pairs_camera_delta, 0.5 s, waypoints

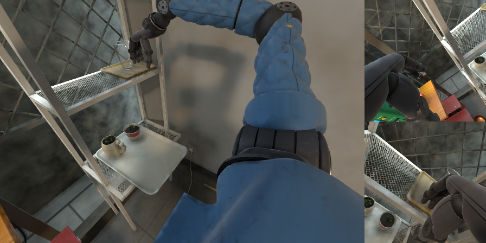R -161 -238 575, -13 72 68, -83 -45 32, 47, tips 17 15 124, 26 78 125, 6 77 125, -15 78 121. L -290 -78 146, 0 78 62, 85 33 -42, 96, tips 17 13 122, 29 -106 123, 6 -107 125, -18 -107 121. Camera 1395, 0 -78 -62

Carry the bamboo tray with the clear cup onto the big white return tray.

R: position x=-16 y=+1 z=+21 rotation rx=+0.4 ry=-0.4 rz=+0.6 grip=-18 thumb thumb_x=+0 thumb_y=+9 thumb_z=-1 index index_x=-1 index_y=-7 index_z=-1 middle middle_x=+0 middle_y=-5 middle_z=+0 ring ring_x=+0 ring_y=-4 ring_z=+0 | L: position x=+0 y=+0 z=-1
